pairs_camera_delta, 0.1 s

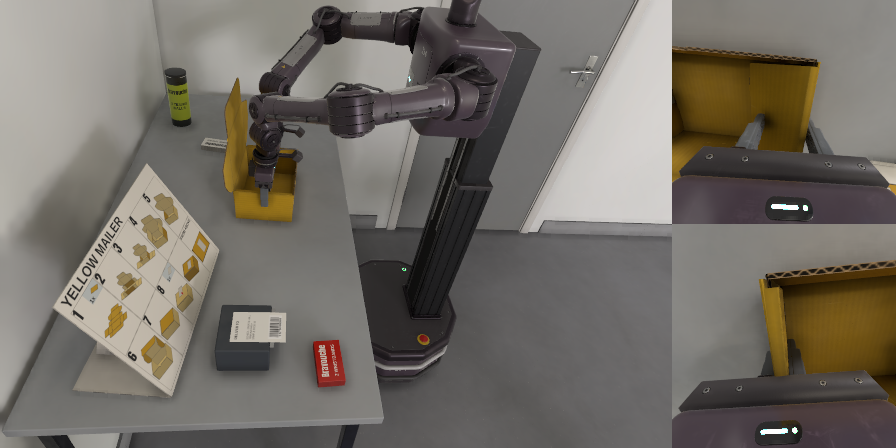R -215 -195 1480, -11 75 65, 1 65 -76, 9. L -206 -84 1276, -11 72 69, 1 69 -72, 55. Base. Camera 855, 11 -76 -64

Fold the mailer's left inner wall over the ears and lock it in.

R: position x=+0 y=+9 z=+8 rotation rx=-0.2 ry=+0.3 rz=-0.4 grip=-1 | L: position x=-3 y=+19 z=+12 rotation rx=-3.0 ry=-0.1 rz=-0.3 grip=-14
